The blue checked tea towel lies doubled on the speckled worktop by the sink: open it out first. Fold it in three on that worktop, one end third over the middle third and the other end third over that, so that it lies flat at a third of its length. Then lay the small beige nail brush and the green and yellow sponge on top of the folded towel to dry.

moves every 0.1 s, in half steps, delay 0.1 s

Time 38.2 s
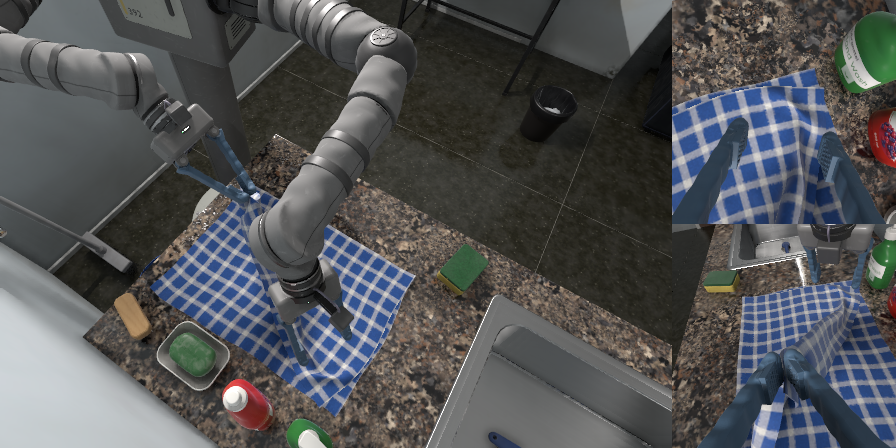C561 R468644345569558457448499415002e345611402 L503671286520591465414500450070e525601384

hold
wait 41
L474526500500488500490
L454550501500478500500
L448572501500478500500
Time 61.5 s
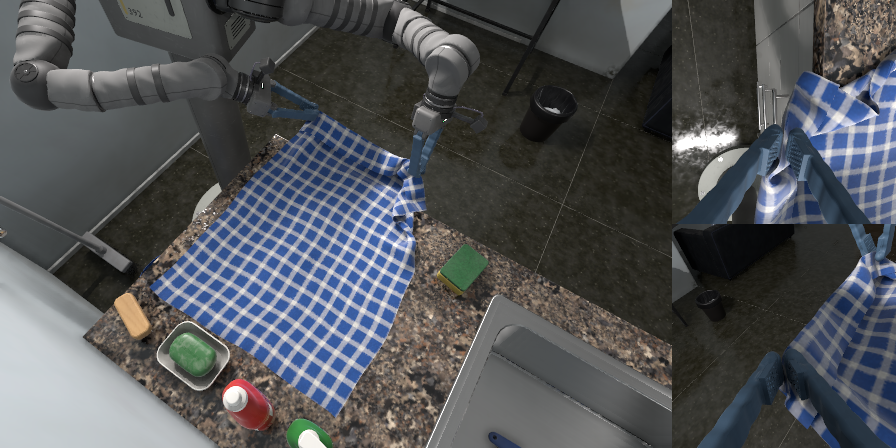C561 R495675428587548511513499401002e356642406 L555681389491595470434472430013e543649484

R500500500500500500540
R500500500500500500540
R500500500500500500527
hold
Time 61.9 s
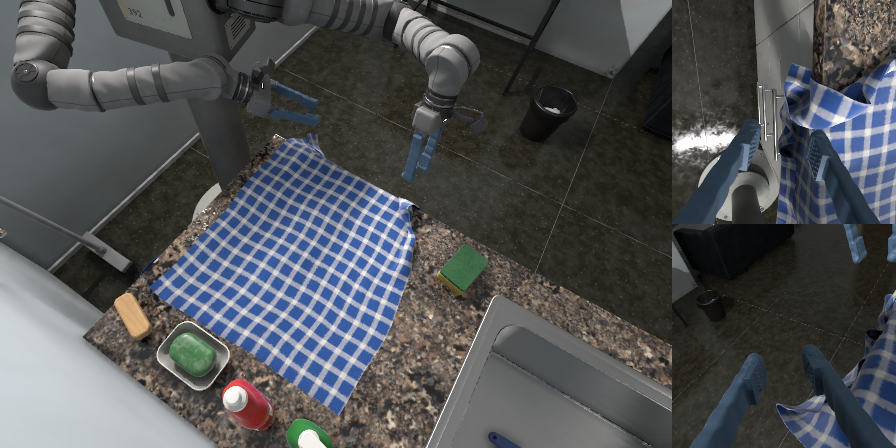C561 R495675428587548511513499401043e356642406 L555681389491595470434472430050e543649484

R500498500
R494478492500504502500 L498478492504498498500
R488450480502508506500 L496444480508498494500
R473432460502514510500 L489422460512496490500
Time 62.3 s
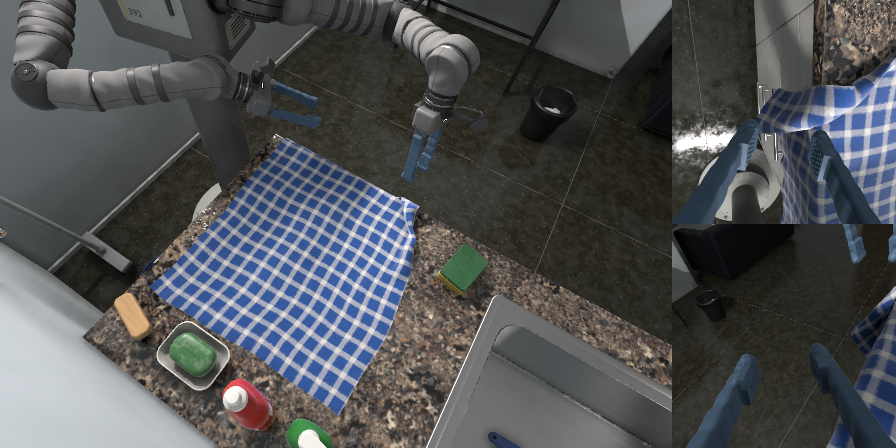C561 R495674428587548511513499401050e355641406 L555681389492595470434472430050e543649484

R461432441500520514500 L483418438516494486500
R451444425500524516500 L475430420520492484500
R445458417500526518500 L471444406522492482500
R441470409500528518500 L467458398522492482500
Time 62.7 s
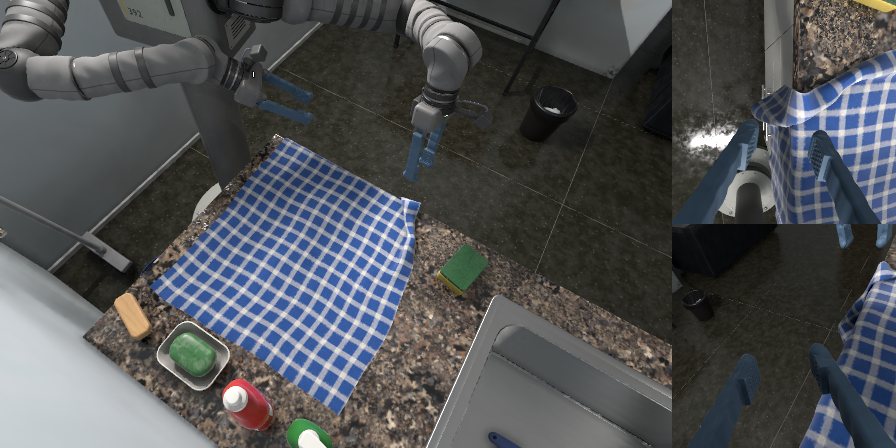C561 R490664421584553503504500400050e352632404 L553669381499597478435482426050e551636472

R437478407500528516500 L467470394520492482500e522406358
R449486425498524512500 L471480414516494486500e510424386
R467492452 L481490446
hold
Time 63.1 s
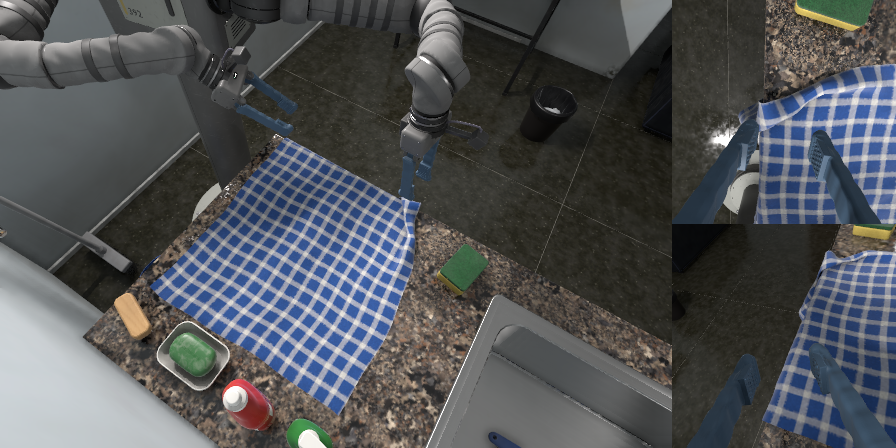C561 R480660406579561491489500401050e345624403 L548663365509599489437497422050e556622451

L498500494500500498500
R498500498
hold
hold
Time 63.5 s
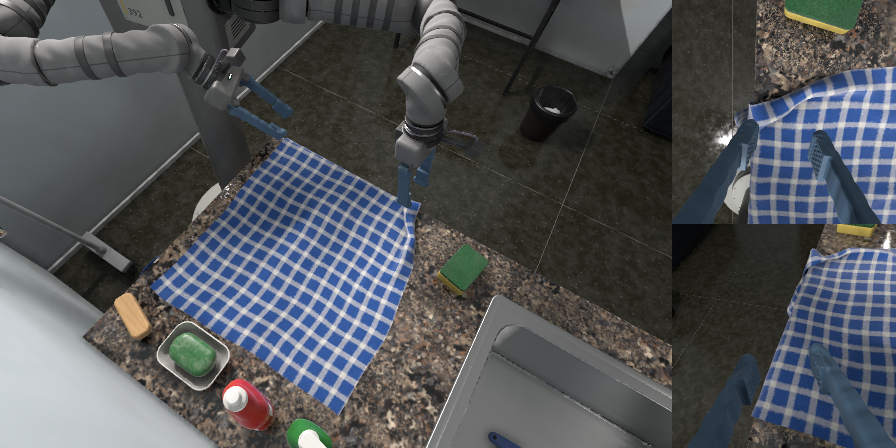C561 R479660404578562489486499401050e344623403 L547662362511599491438500422050e556619447

hold
hold
hold
hold
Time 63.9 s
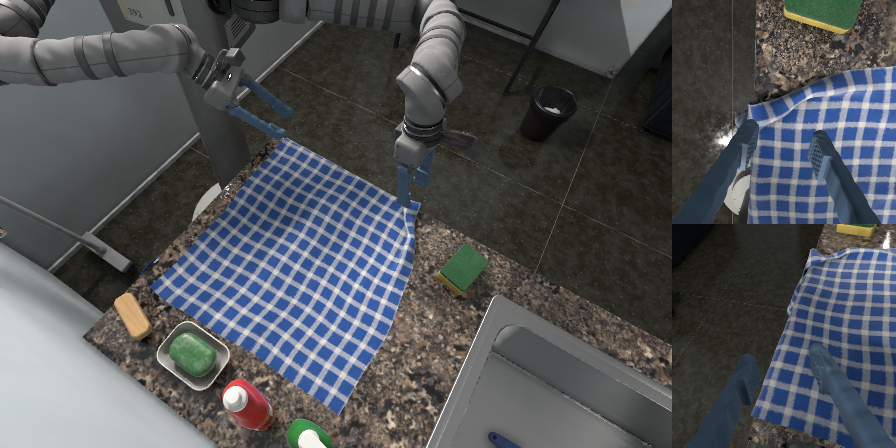C561 R479660404578562488486499401050e344623403 L547662362511599491438500422050e556619447

hold
hold
hold
hold
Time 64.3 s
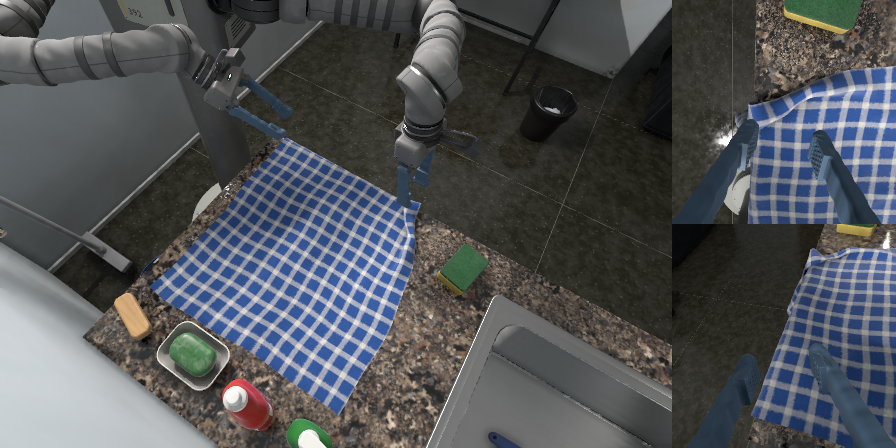C561 R479660404578562488486499401050e344623403 L547662362511599491438500422050e556619447

hold
hold
hold
R469502452504506508500 L479498446496498494500
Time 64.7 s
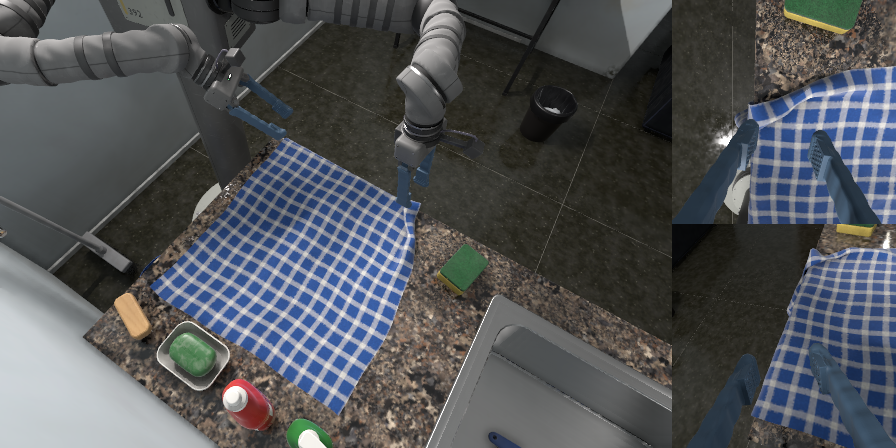C561 R479660404578562488486499401050e344623403 L547662362511599491438500422050e556619447

R439502403508512514500 L458498393492498488500
R412504357510518520500 L440496345490496482500
R402508341510520522500 L434496327488496480500
R402510343510522522500 L432498323486494480500
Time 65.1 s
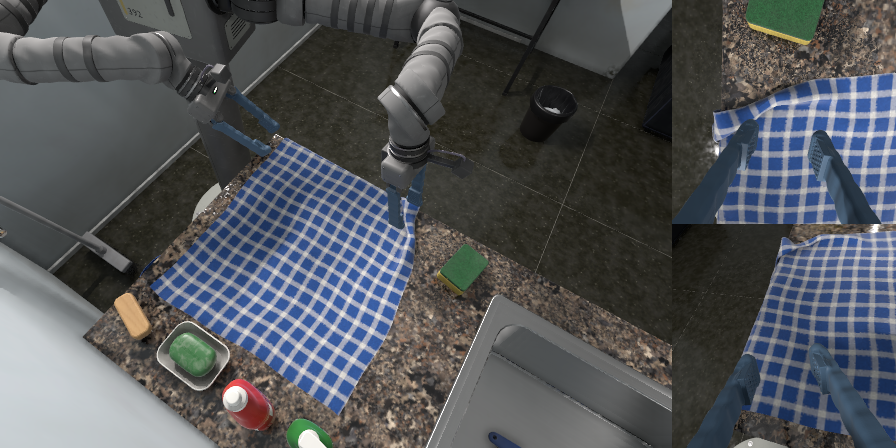C561 R470660390573567486480502402050e340619403 L541662347517598488439501421050e554617436

R400510341508524522500 L429504319484494480500
R398514341508524522500 L425510321484496478500
R398518343506524522500 L426516323484496478500e414478349
R400526341506526522500 L428522325484496478500
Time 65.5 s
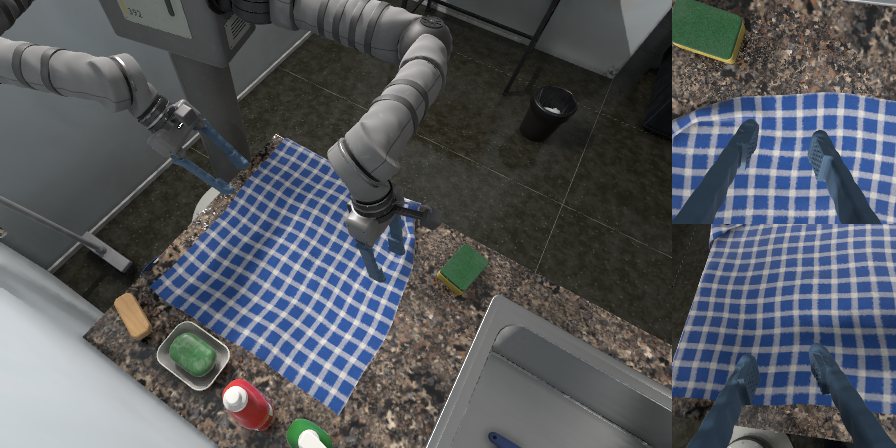C561 R454662365562576482468503405050e334614404 L530663319528594482441502419050e546613410

R400532339504526522500 L432526323482496480500
R402542341504526522500 L436534327482496480500
R406552345502526520500 L436546331482496480500
R412576357502522516500 L440572347486496484500
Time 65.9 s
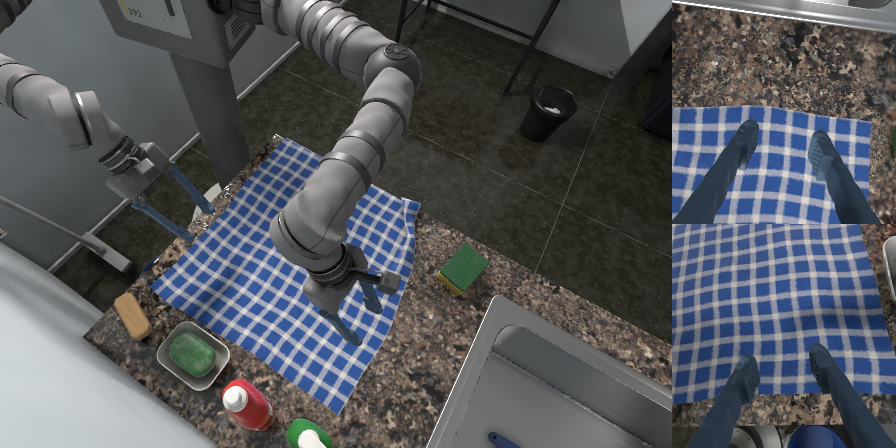C561 R439668340550583477455502411050e337611403 L520667292538589476443501418050e529611387

R424592375500516512500 L446594369488498488500
R449578413 L465584412492500492500
R473548452498506504500
hold
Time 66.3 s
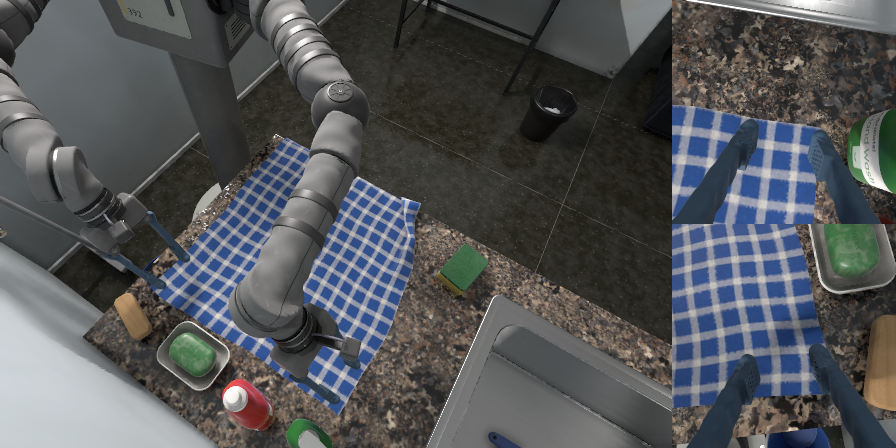C561 R428680321543587475448501414050e345617402 L512680272544585472445501417050e507617371

R498506494
hold
hold
R500514500 L498514498
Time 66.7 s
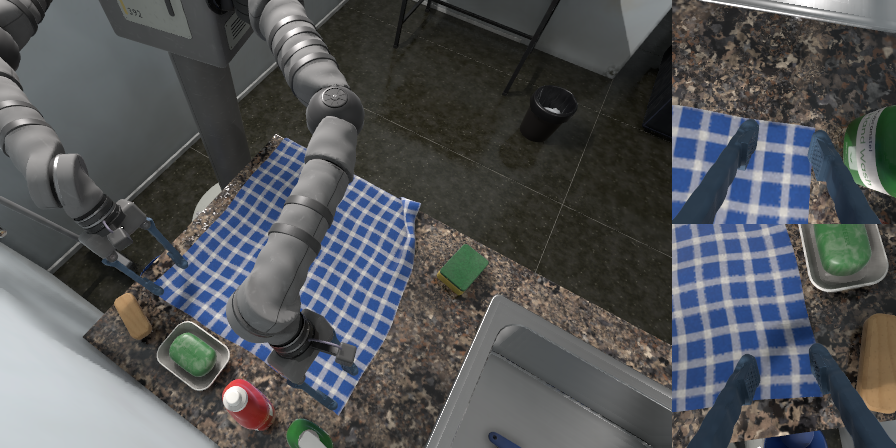C561 R427681320542587473447500415050e347618402 L511681271544585471444500417050e505618370

R498528500 L496528498
R498536500 L496538496
R498534500 L498536498
R500528500 L500530498
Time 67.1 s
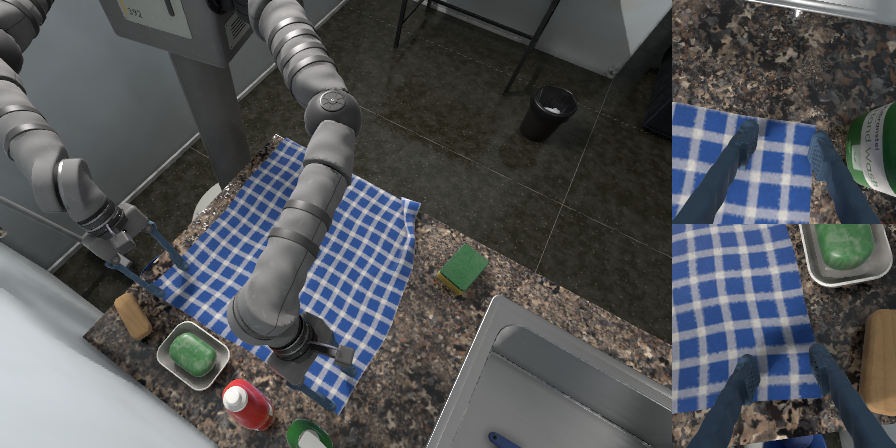C561 R427685320542587473447499415050e347620402 L511685271544585471444500417050e504620370

R500522500500500500491 L500522500500500500491
L500514498
R500506500500500500490 L500508498500500500483
hold
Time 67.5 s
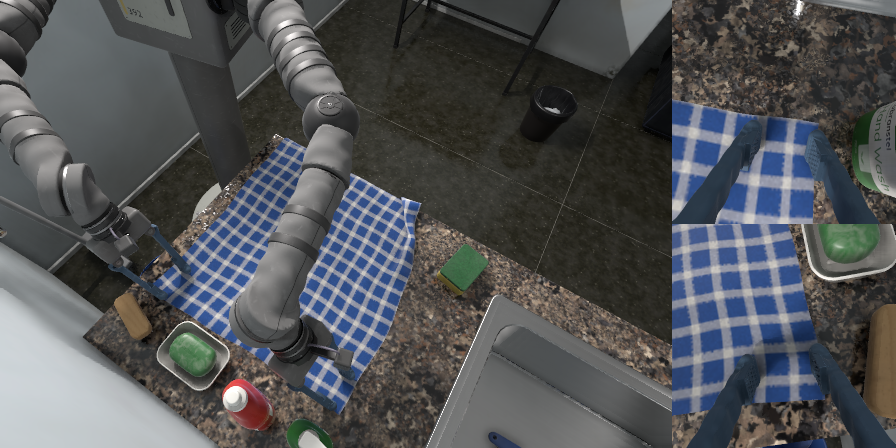C561 R427688320542586473447499415050e347622402 L511688271544585470444500417036e503622369

R500506502500500500490 L500506500500500500490
R500506500500500500490
R500506500500500500490 L500504500500500500492
R500506498500500500490 L500506500
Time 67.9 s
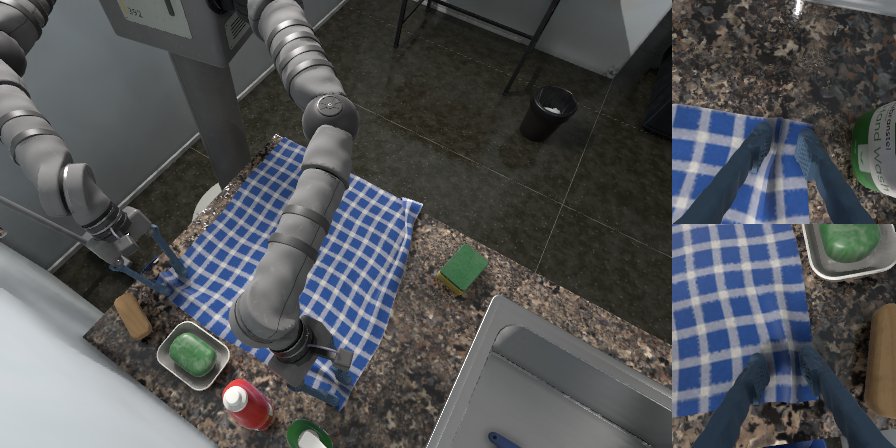C561 R427688320542586473447499415031e347622402 L511688271544585470444500417024e503622369

R500506500500500500490 L500504500502500500492
R500506500500500500490 L500506500
R502506500502500500491
R500504500502500500494 L500506500500500500495
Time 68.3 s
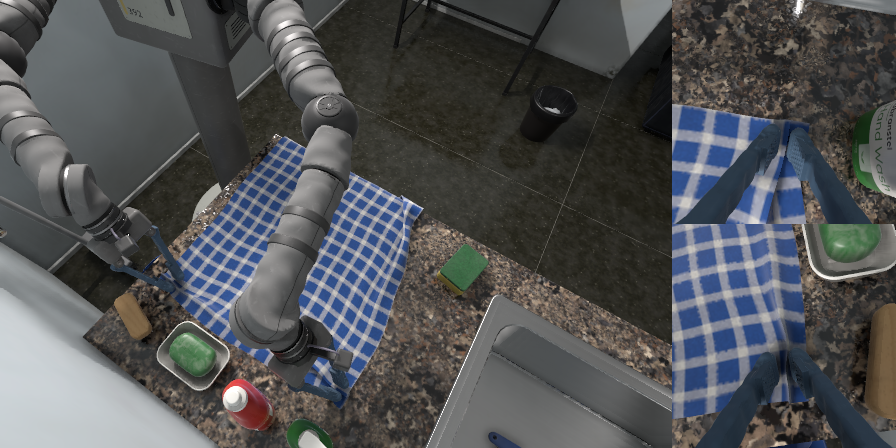C561 R427688320542586473447499415009e347622403 L511688271544585471444500417008e503622369

R500506500
hold
R500506500 L502510500
hold
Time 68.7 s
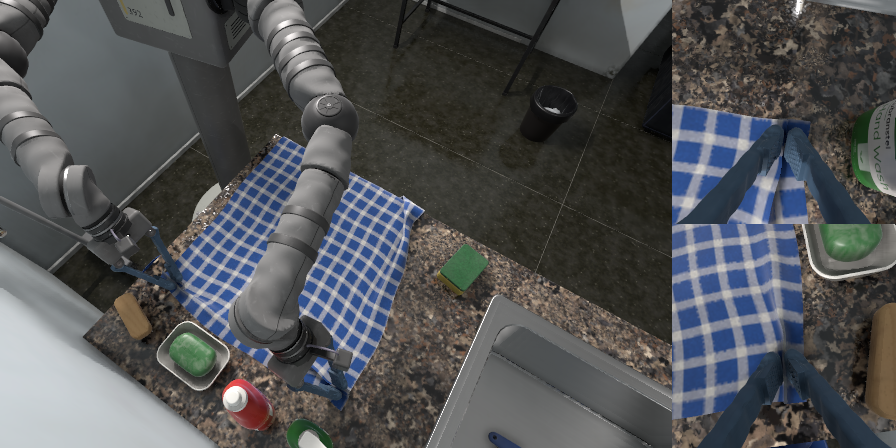C561 R427688320542587473447500415003e347623403 L510688271544585470444500417003e503622369

R498506500 L502510502
hold
hold
L502510502
L502510502500500500490
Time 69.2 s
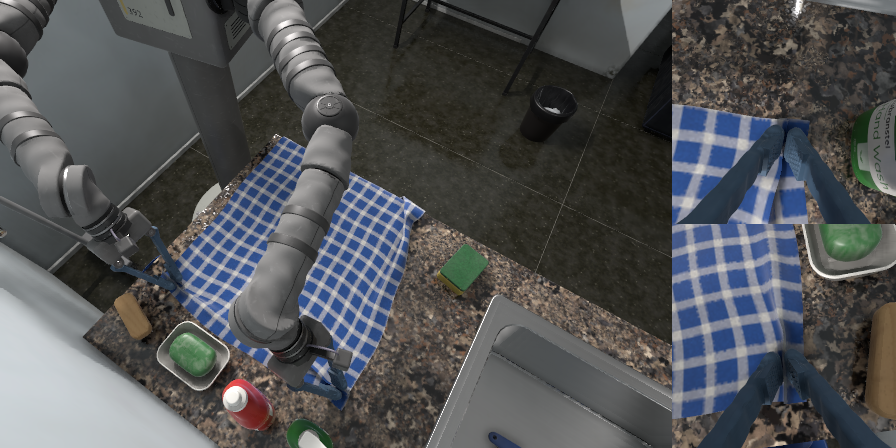C561 R427688320543586473447500415003e347623403 L510688271544585470444500417002e503622369

hold
L502510502
hold
hold
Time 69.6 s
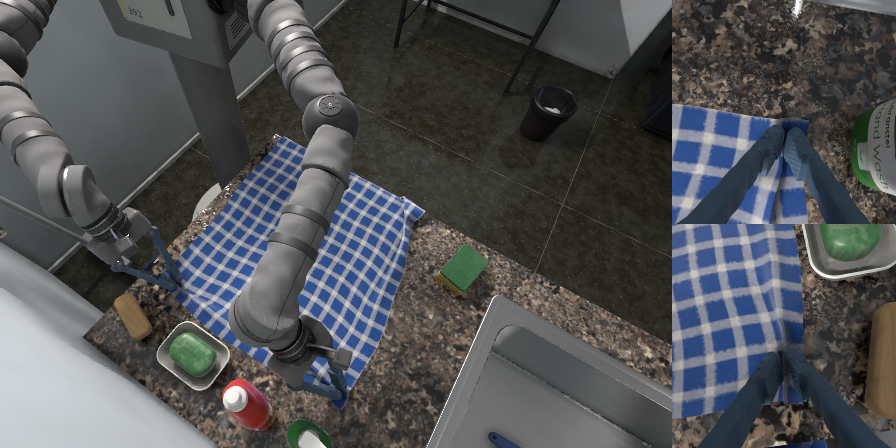C561 R427688320543586473447500415003e347623403 L510688271544585470444499417002e503622370

hold
hold
hold
hold
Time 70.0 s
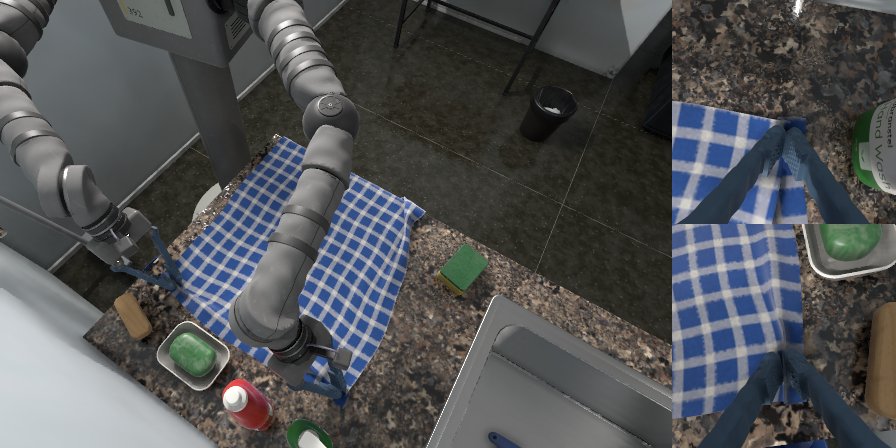C561 R426688320543586473447500415003e347623403 L510689271544585470444500417000e503622370

hold
hold
R500502500 L502494500
R500498500 L502480500502500500540
R500496500 L502468500502500500540
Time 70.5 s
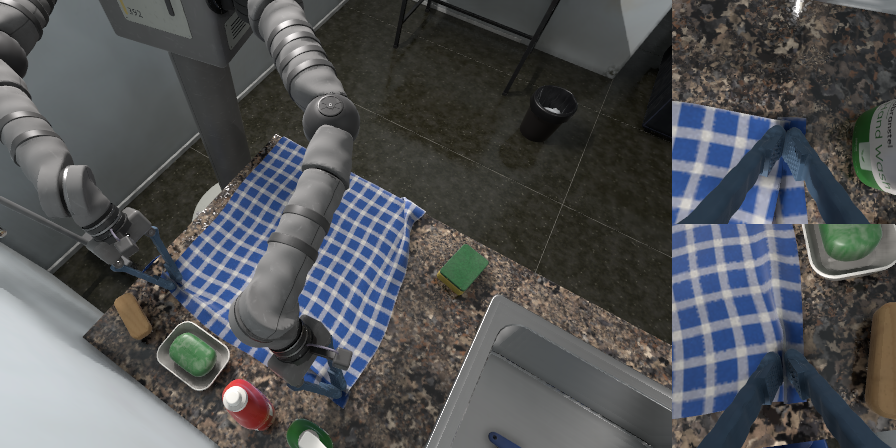C561 R427688320543587473447500415003e347623403 L510688271544585470444500417000e503622370

L500464500500500500540
L500472500500500500540
L500486500500500500540
L500494500500500500540
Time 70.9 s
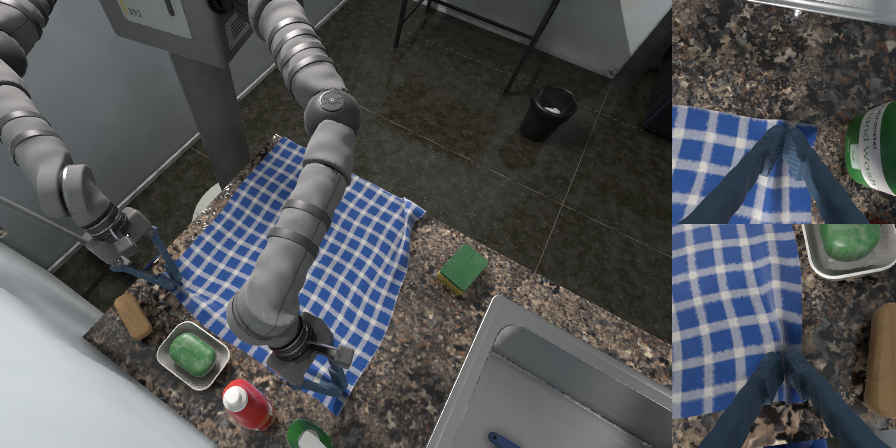C561 R427688320542587474447500415003e347622402 L511683271544585470444500417000e504620370

L500498500500500500540
L500498500500500500540
L500500500500500500516
hold
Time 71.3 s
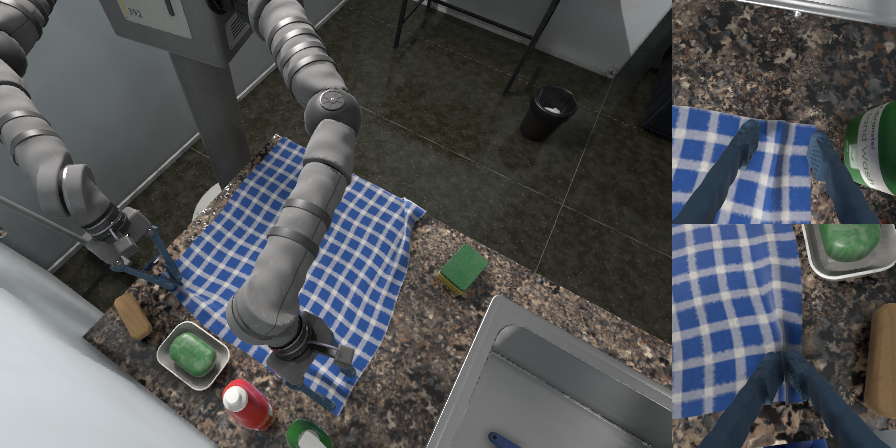C561 R427688320542587474447500415003e347622402 L511683271544585470444500417050e504620370

hold
L496508494500500500484
L492518488
L490524486
L490526488
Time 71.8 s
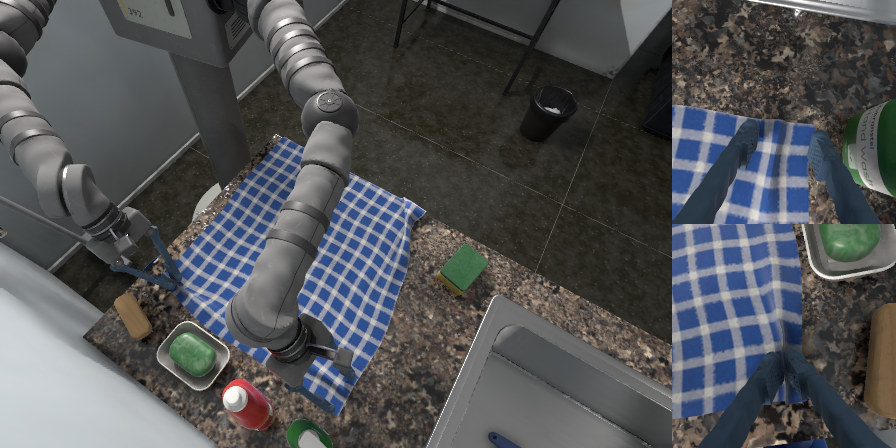C561 R427688320542587474447500415003e347622402 L510685270544585471444500417043e503620369

L496522492
L498518496500500500493
L500512498
L502506498500500500493
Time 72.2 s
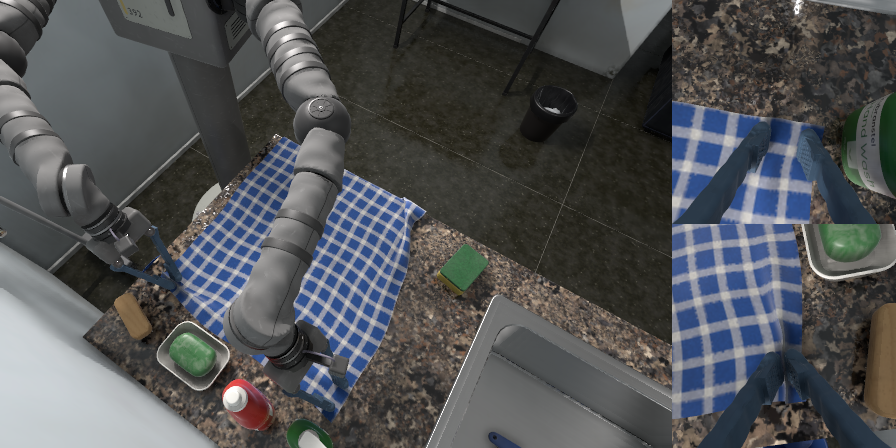C561 R426688320542587474447500415003e347622402 L509688269544585471444500417027e500622368

hold
L500504500500500500493
hold
L500504500500500500495
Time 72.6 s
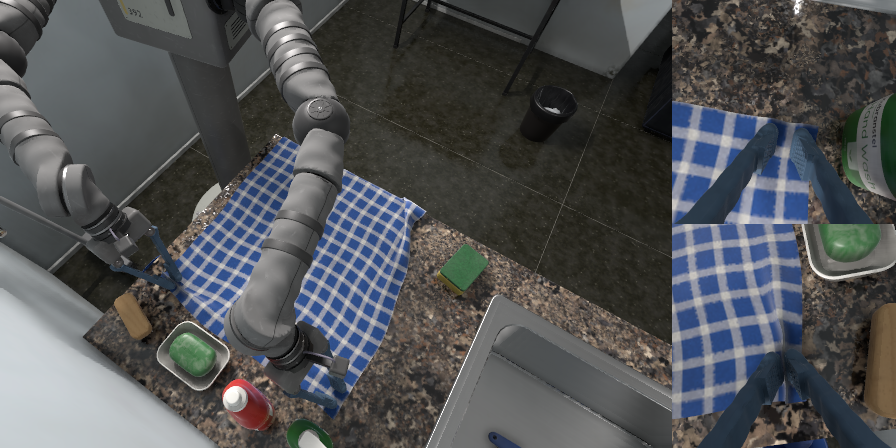C561 R427688320542587474447500415003e347622402 L509688268544585471444500417014e499622368

L500506502
L500504502500500500495
L500506502
L502504500
